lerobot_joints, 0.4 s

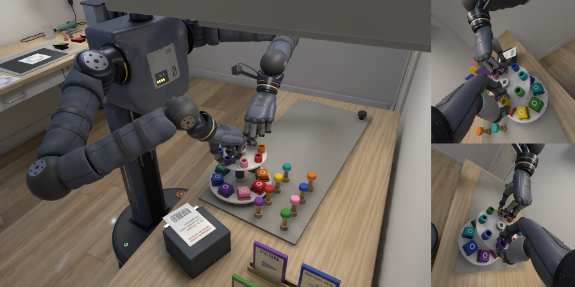R joints 55 57 -47 120 88 -69 -12, 455 -150 946, 3 7 -100, 40 91 8, 11, tips 15 33 124, 24 59 126, 6 59 125, -10 42 56, -22 42 51. L joints 92 32 -92 108 93 -46 -3, 467 -35 945, 2 -9 -100, -21 97 -9, 11, tips 14 -30 124, 24 -57 125, 6 -56 125, -10 -43 56, -22 -42 51. Torso joints 632. Base. Camera 838 -717 1479, -49 66 -58, 82 57 -4
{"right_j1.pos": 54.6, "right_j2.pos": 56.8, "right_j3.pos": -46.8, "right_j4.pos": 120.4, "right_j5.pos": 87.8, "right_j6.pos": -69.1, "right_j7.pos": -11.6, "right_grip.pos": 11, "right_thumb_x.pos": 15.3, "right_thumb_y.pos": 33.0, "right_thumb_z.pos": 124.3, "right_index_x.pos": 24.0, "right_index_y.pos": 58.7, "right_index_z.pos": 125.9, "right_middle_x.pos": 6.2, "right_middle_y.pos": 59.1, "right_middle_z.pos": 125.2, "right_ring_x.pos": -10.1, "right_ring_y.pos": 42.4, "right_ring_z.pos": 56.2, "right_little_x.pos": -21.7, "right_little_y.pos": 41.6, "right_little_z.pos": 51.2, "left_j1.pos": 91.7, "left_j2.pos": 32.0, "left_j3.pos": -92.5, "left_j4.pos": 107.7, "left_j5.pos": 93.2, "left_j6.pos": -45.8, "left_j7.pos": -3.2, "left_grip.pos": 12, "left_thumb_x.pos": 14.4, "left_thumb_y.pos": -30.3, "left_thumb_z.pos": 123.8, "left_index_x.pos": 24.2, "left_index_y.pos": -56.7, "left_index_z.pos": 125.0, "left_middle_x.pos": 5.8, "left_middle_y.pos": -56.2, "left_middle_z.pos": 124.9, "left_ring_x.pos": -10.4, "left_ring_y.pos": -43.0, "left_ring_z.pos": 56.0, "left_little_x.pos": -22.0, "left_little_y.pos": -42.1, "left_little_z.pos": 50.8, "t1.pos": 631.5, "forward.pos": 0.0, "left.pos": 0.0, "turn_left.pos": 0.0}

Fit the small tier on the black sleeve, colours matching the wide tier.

{"right_j1.pos": 53.9, "right_j2.pos": 57.0, "right_j3.pos": -46.6, "right_j4.pos": 119.9, "right_j5.pos": 88.9, "right_j6.pos": -68.5, "right_j7.pos": -13.1, "right_grip.pos": 0, "right_thumb_x.pos": 17.4, "right_thumb_y.pos": 53.3, "right_thumb_z.pos": 117.1, "right_index_x.pos": 21.8, "right_index_y.pos": 47.7, "right_index_z.pos": 121.3, "right_middle_x.pos": 5.8, "right_middle_y.pos": 49.4, "right_middle_z.pos": 120.5, "right_ring_x.pos": -10.6, "right_ring_y.pos": 42.0, "right_ring_z.pos": 56.7, "right_little_x.pos": -21.3, "right_little_y.pos": 41.6, "right_little_z.pos": 51.2, "left_j1.pos": 92.1, "left_j2.pos": 31.5, "left_j3.pos": -92.8, "left_j4.pos": 107.6, "left_j5.pos": 92.9, "left_j6.pos": -46.4, "left_j7.pos": -1.3, "left_grip.pos": 0, "left_thumb_x.pos": 15.2, "left_thumb_y.pos": -49.2, "left_thumb_z.pos": 117.8, "left_index_x.pos": 22.1, "left_index_y.pos": -46.9, "left_index_z.pos": 121.3, "left_middle_x.pos": 5.7, "left_middle_y.pos": -49.4, "left_middle_z.pos": 121.6, "left_ring_x.pos": -10.5, "left_ring_y.pos": -43.3, "left_ring_z.pos": 55.9, "left_little_x.pos": -21.5, "left_little_y.pos": -41.7, "left_little_z.pos": 51.1, "t1.pos": 631.6, "forward.pos": 0.0, "left.pos": 0.0, "turn_left.pos": 0.0}
